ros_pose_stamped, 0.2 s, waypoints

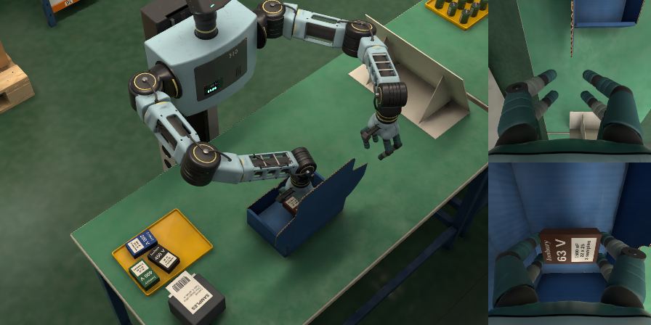R 468 1 859, 1 0 -100, -100 -1 -1, 77, tips 19 -45 131, 19 48 131, -19 48 131, -19 -45 132. L 564 217 1062, 0 0 -100, -100 0 0, 36, tips 19 26 131, 19 -26 131, -19 -26 131, -19 26 131. Base. Camera 1189 -815 2500, -47 39 -80, 65 76 -1
right_pose: {position: {x: 0.4683, y: 0.0009, z: 0.8592}, orientation: {x: -0.709, y: 0.705, z: -0.002, w: 0.005}}
right_gripper: {position: 0.0769}
right_thumb: {thumb_x: 0.0188, thumb_y: -0.0454, thumb_z: 0.1309}
right_index: {index_x: 0.0186, index_y: 0.0477, index_z: 0.1315}
right_middle: {middle_x: -0.0186, middle_y: 0.0478, middle_z: 0.1315}
right_ring: {ring_x: -0.0186, ring_y: -0.0454, ring_z: 0.1315}
left_pose: {position: {x: 0.5639, y: 0.2165, z: 1.0620}, orientation: {x: 0.708, y: -0.706, z: 0.001, w: 0.002}}
left_gripper: {position: 0.0362}
left_thumb: {thumb_x: 0.0186, thumb_y: 0.0262, thumb_z: 0.1307}
left_index: {index_x: 0.0186, index_y: -0.0261, index_z: 0.1314}
left_middle: {middle_x: -0.0186, middle_y: -0.0261, middle_z: 0.1309}
left_ring: {ring_x: -0.0186, ring_y: 0.0261, ring_z: 0.1306}
base: {forward: 0.0000, left: 0.0000, turn_left: 0.000}

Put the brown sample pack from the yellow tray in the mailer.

right_pose: {position: {x: 0.4675, y: -0.0271, z: 0.8456}, orientation: {x: -0.709, y: 0.705, z: -0.001, w: 0.002}}
right_gripper: {position: 0.0619}
right_thumb: {thumb_x: 0.0188, thumb_y: -0.0276, thumb_z: 0.1299}
right_index: {index_x: 0.0186, index_y: 0.0197, index_z: 0.1294}
right_middle: {middle_x: -0.0186, middle_y: 0.0188, middle_z: 0.1294}
right_ring: {ring_x: -0.0186, ring_y: -0.0191, ring_z: 0.1285}
left_pose: {position: {x: 0.5640, y: 0.2174, z: 1.0618}, orientation: {x: 0.712, y: -0.702, z: 0.002, w: 0.000}}
left_gripper: {position: 0.0367}
left_thumb: {thumb_x: 0.0186, thumb_y: 0.0266, thumb_z: 0.1306}
left_index: {index_x: 0.0186, index_y: -0.0263, index_z: 0.1315}
left_middle: {middle_x: -0.0186, middle_y: -0.0260, middle_z: 0.1316}
left_ring: {ring_x: -0.0186, ring_y: 0.0261, ring_z: 0.1307}
base: {forward: 0.0007, left: 0.0001, turn_left: 0.000}
